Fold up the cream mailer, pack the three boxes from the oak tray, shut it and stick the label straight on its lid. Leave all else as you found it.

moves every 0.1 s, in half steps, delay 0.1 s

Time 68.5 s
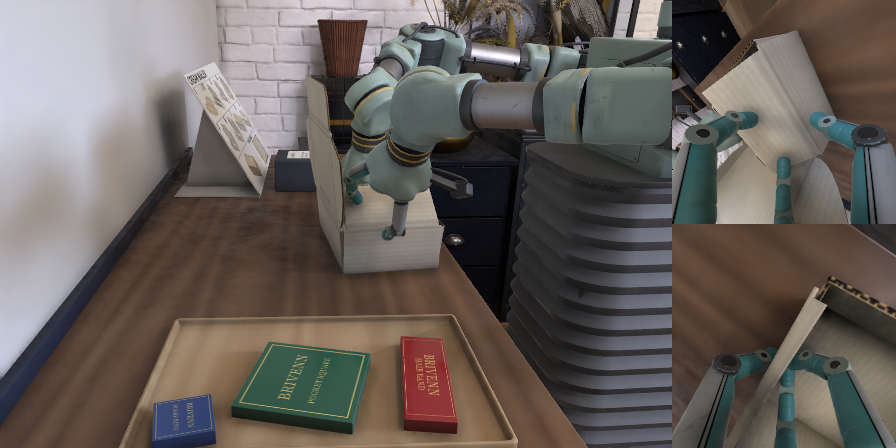C520 R512590509495596527513527405005t500486645i505506641m495507640e544514556 L518569453487576564514565426067t500542647i536479646m464479647e584518376

R498494517455500493500 L501524517447500490500
L500524521445500491500i499500500
Rt500521487 L498526520448500491500
L500528516454500492500
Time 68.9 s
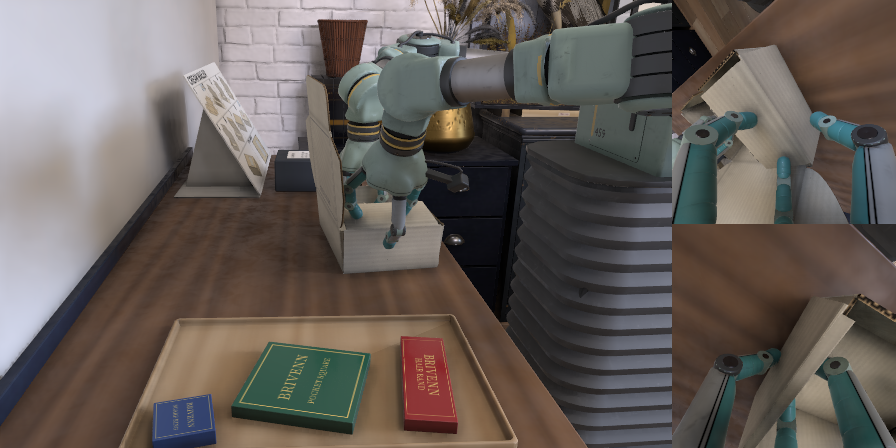C520 R512589510499600504514504401004t500488644i506507641m495508641e545519570 L518574454492591541517542411067t500542647i536479646m464479647e577508385

L500522513468498493500i499501501
L502514506
hold
hold
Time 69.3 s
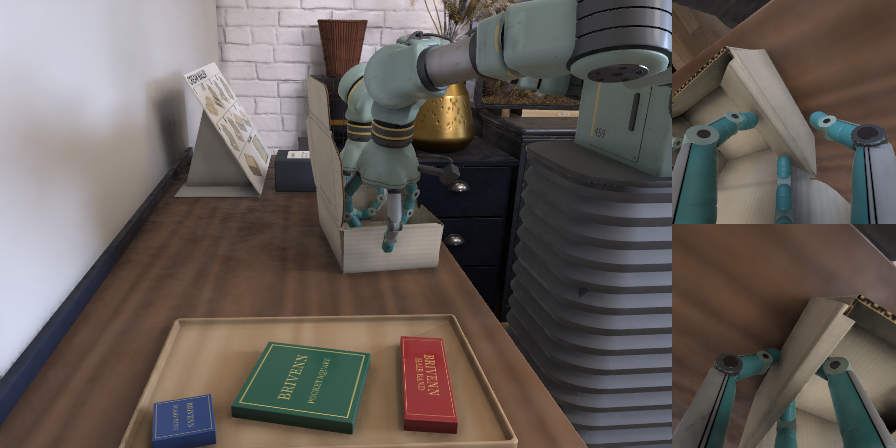C520 R512589510499600504514504401004t500488645i506507641m495508641e545519570 L518577456496598521518521404067t500542647i535479647m464479646e570502396

Li500502500
hold
R503496500497500500500 L501508504492500499500t500494500i496504500m504503500
R503496503493500498500 L498520510475500495500
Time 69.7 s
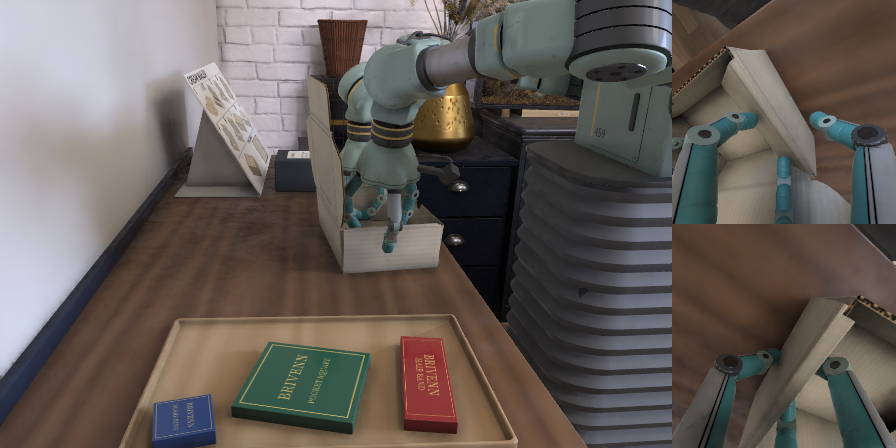C520 R512589510499600504514504401004t500488645i506507641m495508641e545519570 L518577455496598521518521404067t500542647i535478647m464479647e570502396

R503496503493500498500 L496534514465500493500t500498499i497503499m502502499
R501498504494500499500 L496542511466500494500t500491497i487508496m512507497
L497544503479500497500t500499500i498502500m502502500
L499542493
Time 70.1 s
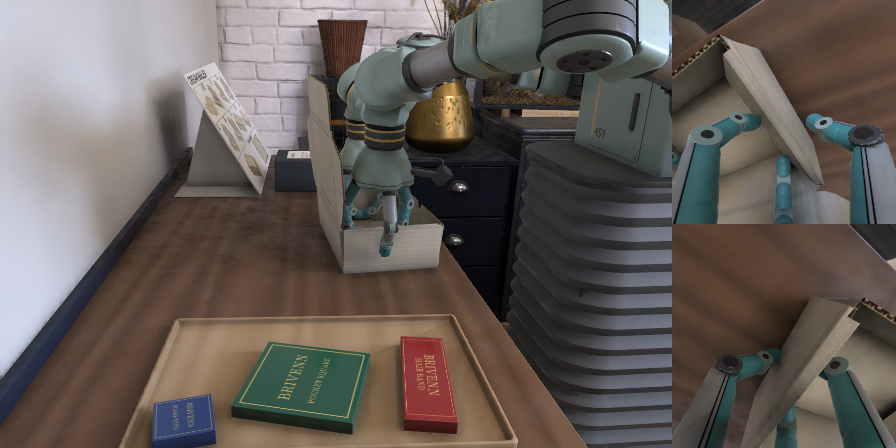C520 R512589510500600501514501401004t500488644i506508642m495508641e545520571 L517582457499600505519505402057t500536646i531481646m468481646e565500406

L501532489497500500500i504499502
L504518492i503500500m497500501
Lt500501500i503501500
Lm497501501
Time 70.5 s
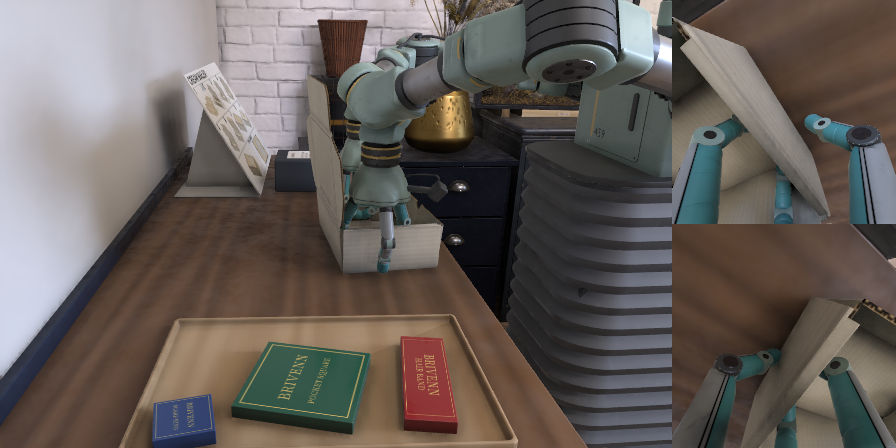C520 R512589510500600500514500401004t500488644i506507642m495508641e545520572 L516589455500600500518501402055t500535647i530481647m470481646e563503408

hold
hold
Lt500495500i497504500m504504500
Li497503500
Lt500495500i496503500m505504500
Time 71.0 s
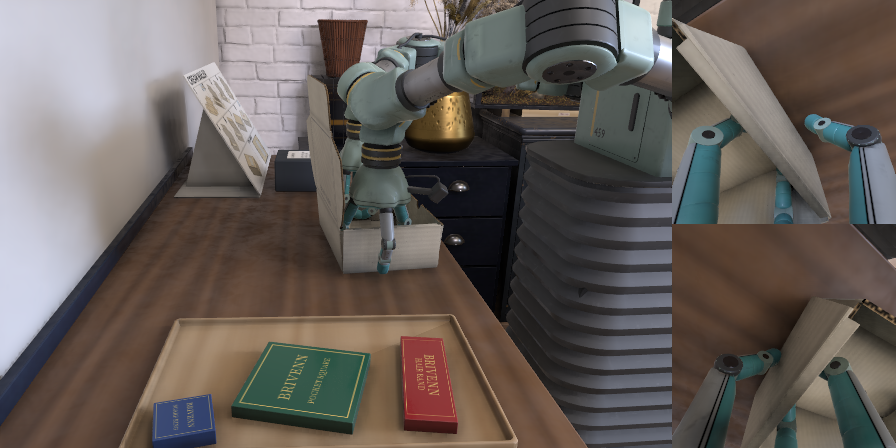C520 R512589510500600500514500401004t500488644i506508642m495508641e545520572 L516589455500600500518500402054t500534647i531481647m469481647e563503408

Lt500495500i496504500m505504499
Lt500495500m505504499
Lt500495500i496504500m506505499
Lt500495500i495504499
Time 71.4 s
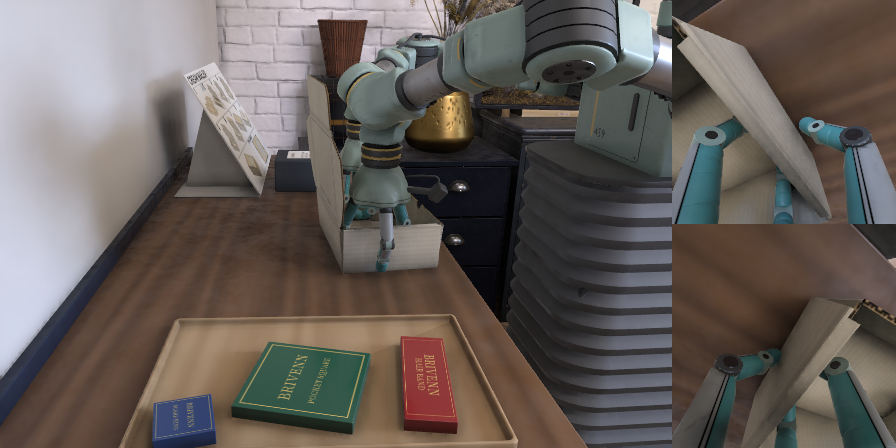C520 R512589510500600500514500401005t500488644i506508642m495508641e545520572 L516589455500600500518501402048t500528647i529482647m471482647e563503408

Lt500495500
Ri482485484 Lt500495500i495505499m505505499
Rm516485485 Lt500495500m505505499
Lt500495500i495504499m505505499
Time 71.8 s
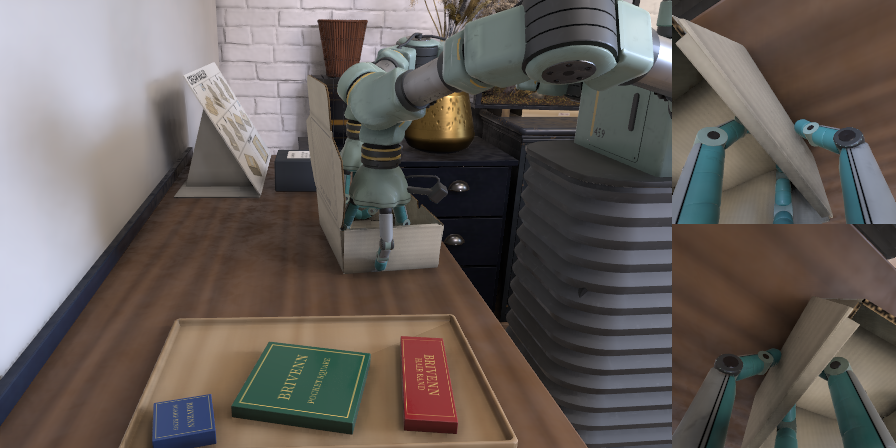C520 R512589510500600500514500401005t500488644i506508642m495508641e545520572 L516589455500600500518500402041t500522647i527483647m473483647e563503408

Lt500500499m505505499
Lt500501499i495505499m506505499
L503498497
Lm506505499
Li495505499m506505499
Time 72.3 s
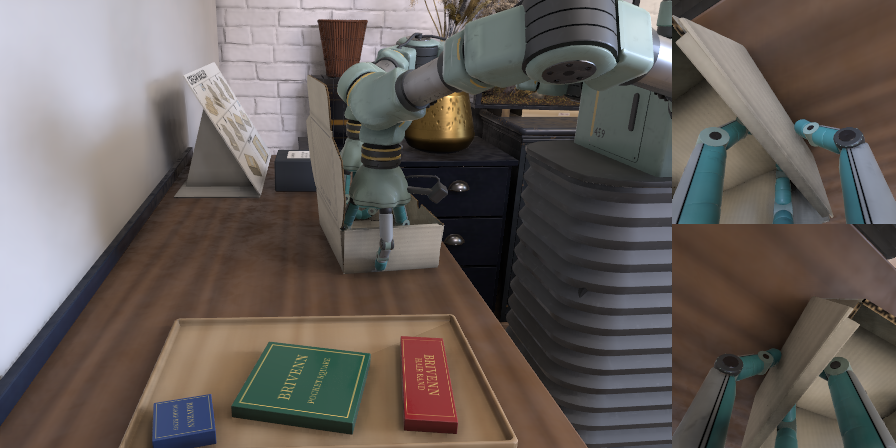C520 R512589510500600500514500401005t500488644i506508642m495508641e545520572 L516589455500600500518501402039t500523646i525483647m475484648e563503408

L503498495
Lm506506499
Li495505499m507506498
hold
L503500495i494505499m507507498
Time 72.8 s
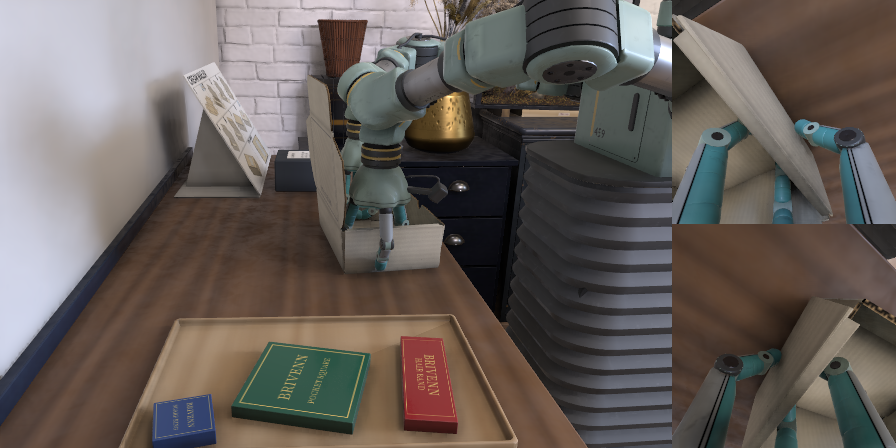C520 R512589510500600500514500401005t500489644i506508642m495508641e545520572 L516589455500600501518501402037t500523646i524484648m478484648e563503408

Li494506499
L505500493
Li494506498m507507498
Li493507498
hold
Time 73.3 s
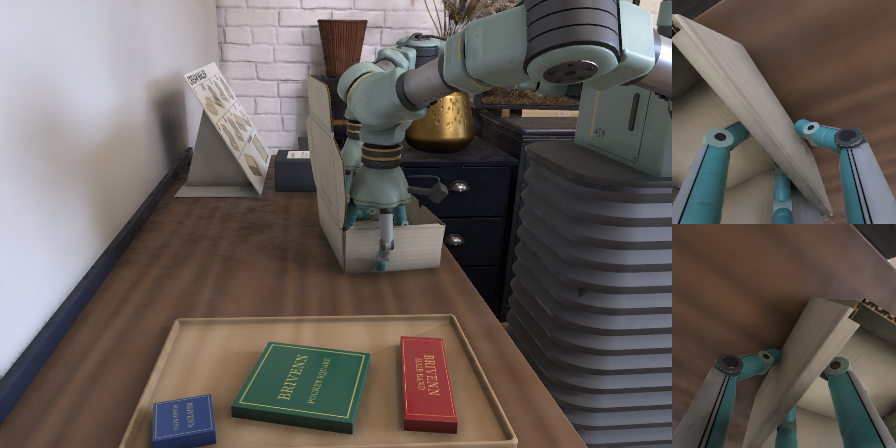C520 R512589510500600500514500401005t500489644i505508642m495509641e545520572 L516589455499600501518501402035t500523646i523484648m479485648e563503408

Lm503505498
Li493507498
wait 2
Li493507498m503505498
hold
Lm502505498
Li493508498m502504499
Li493508498
Li496506497
Lt500491497i485513492m514511493
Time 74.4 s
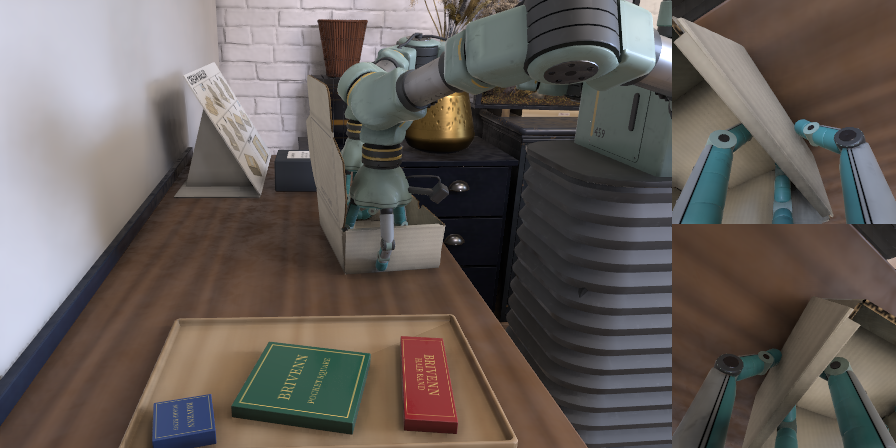C520 R512589510500600500514500401005t500489644i505508642m495509641e545520572 L517589455500600501518501402033t500522646i520485649m478485648e563503408

Lt500481491i473520482m526518484
Lt500474486i465524474m534523475
Li471521477m526519480
Lt500480489i481514485m518512487
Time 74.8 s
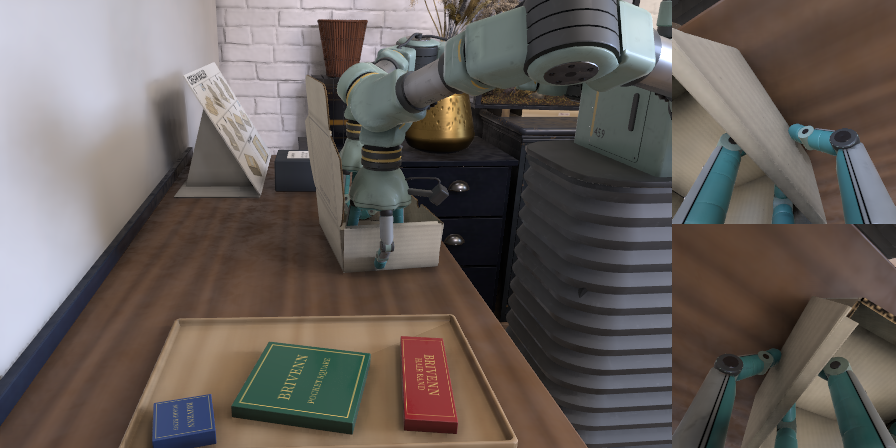C520 R512589510500600500514500401005t500489644i505508642m495508641e545520572 L517589454500600500519500402003t500514643i505495640m494495640e563503408

Lt500481490
hold
R502496506500504500500 L494494505500504500500i481514484
R501494510500510500500 L482492510500510500500t500481489
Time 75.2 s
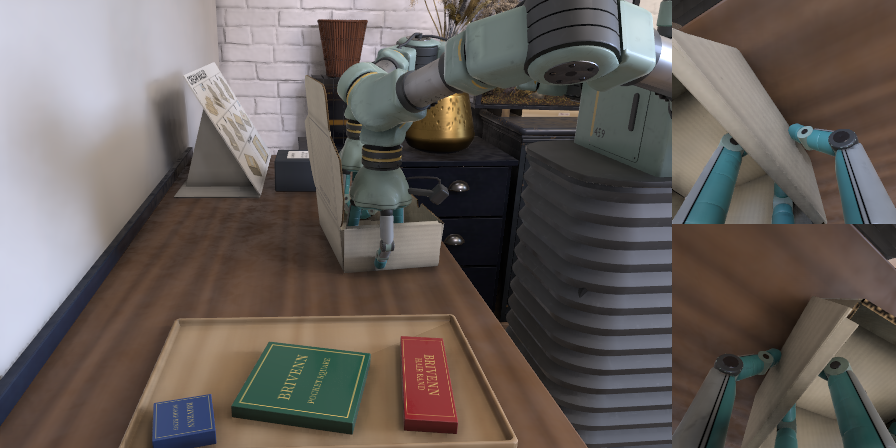C520 R512589510500600500514500401004t500489644i506508642m495508641e545520572 L517589454500600500518500402003t500514644i504494641m494494641e563503408

R500494516500514500500 L472494516500514500500
R498498517500516500500 L467498517500516500500
R500500513500512500500 L475500513500512500500
hold
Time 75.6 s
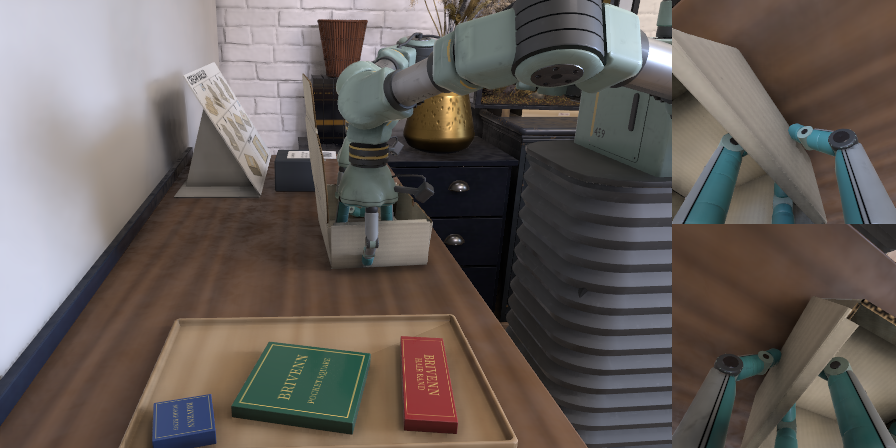C520 R511589513500600500506500400004t500489644i505508642m495508641e545520574 L511589457500600500510500401003t500514644i504494641m494494641e561504412

hold
R504498499
hold
R503498500
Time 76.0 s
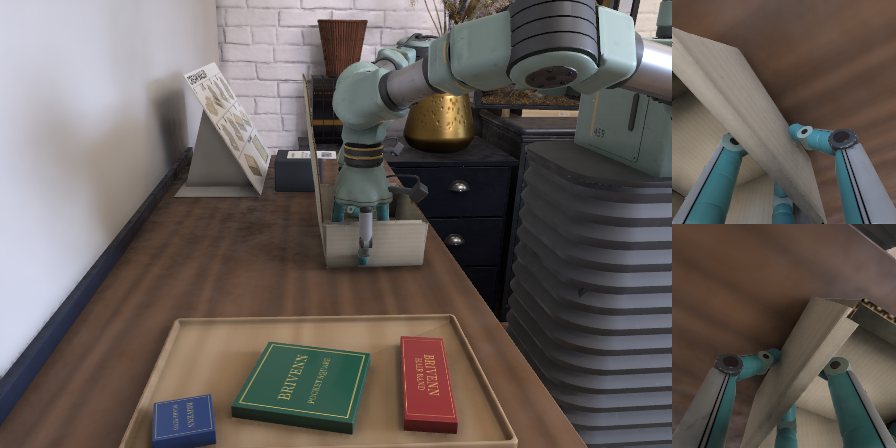C520 R511589513500600500504500400004t500488644i505508642m495508641e545520574 L510589457500600500509500400003t500514644i505494641m494494641e560505413

hold
L503498500
L503498497
L505498496
hold
L503498497t500480488i480515483m519513485
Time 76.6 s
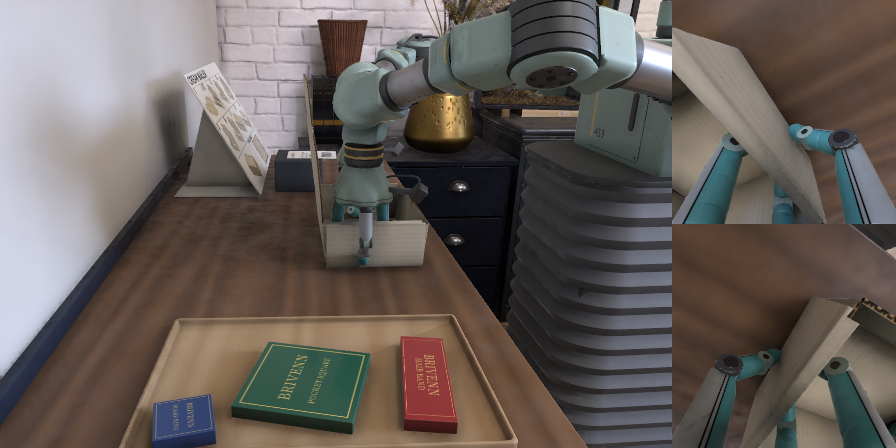C520 R511589513500600500504500400005t500489644i505508642m495508641e545520574 L510589457500600500509500400003t500514644i505494641m494494641e560505413

hold
hold
R492496499500498500500t500514492i488490490m511490491 Lt500487493i486510490m513509491
R482496497500496500500t500503498i497497498m503497498 L503496500t500497499i496503498m503502498
R474494493500494500500t500499500i501500500m499500500 Lt500501500i501500500m499500500
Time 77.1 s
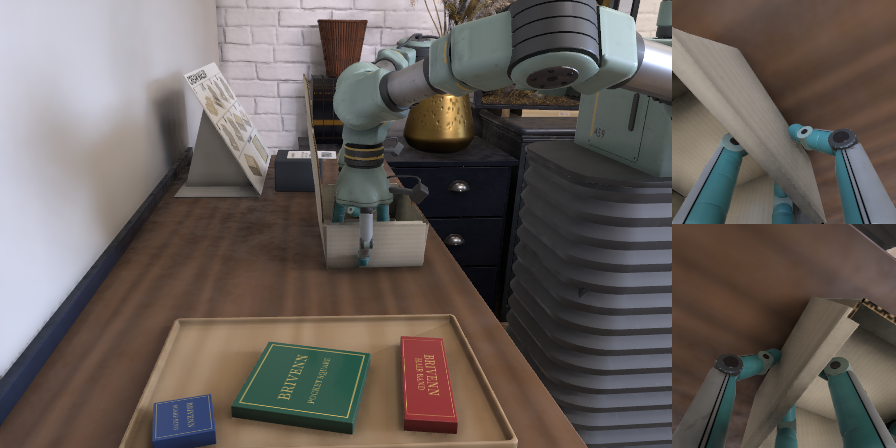C520 R511589513500600500504500400005t500488644i506508642m495508641e545520574 L510589457500600500509500400003t500514644i505494642m494494641e560505413

R474494493500492500500t500498500i502501500m498501500 L504494502t500502500i502499500m498499500
R486486496t500498500i502502500m497502500 L508488504t500503500i503498500m498498500
R502482499t500495500i505503501m495502501 L513480503t500505500i507497501m495497501
R510482499t500483501i515507503m481507504 L511482501t500516501i521490503m484492503
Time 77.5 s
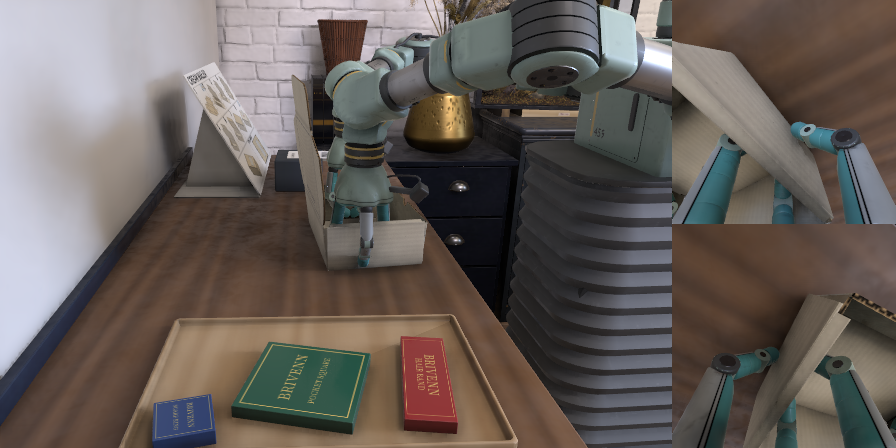C520 R506589512500600501508500400011t500485645i508509642m493510641e545520570 L511589457500600500509500400010t500518645i506493642m491493642e561505413

Rt500476501i521509504m477509505 Lt500521501i523489503m480490504
Rt500482501i519507503m480507504 Lt500515501i519491503m482491503
Rt500492501 Lm488494502
Rt500499500i506502500 Li505498501
